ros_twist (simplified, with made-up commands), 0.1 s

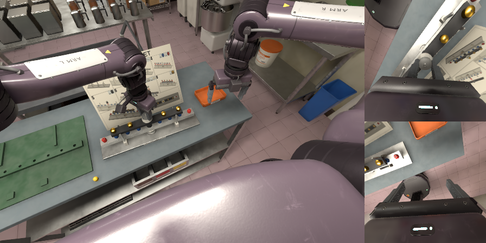R 419 -332 1022, -1 0 -100, -26 -97 0, 110. L 519 -33 940, 0 0 -100, 83 56 0, 31. Base. Camera 120 -30 1478, 49 -20 -85, -39 -92 0

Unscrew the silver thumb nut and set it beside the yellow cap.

right_twist: {linear: {x: 0.000, y: 0.000, z: 0.000}, angular: {x: 0.00, y: 0.00, z: 0.00}}
right_gripper: {position: 0.110}
left_twist: {linear: {x: 0.000, y: -0.006, z: 0.000}, angular: {x: 0.00, y: 0.01, z: 2.04}}
left_gripper: {position: 0.000}
cmd_vel: {linear: {x: 0.000, y: 0.000}, angular: {z: 0.00}}
